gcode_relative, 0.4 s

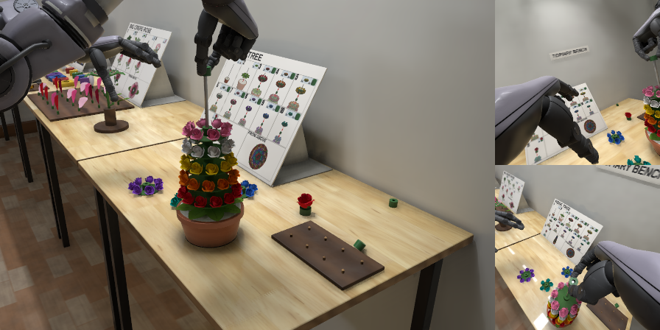R 490 -161 323, -22 30 -93, 92 37 -10, 3, tips 15 33 124, 21 58 125, 5 44 63, -12 42 56, -28 40 51. L 462 115 256, 45 -49 -75, -82 11 -56, 96, tips 15 12 123, 26 -105 124, 5 -106 125, -16 -106 122, -40 -102 103. Base. Camera 119 -826 468, 52 76 -39, 83 -56 0

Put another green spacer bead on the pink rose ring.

T1 G91 G1 X0.4 Y0.1 Z-38.5 A0.0 B0.0 C0.0 S0.0
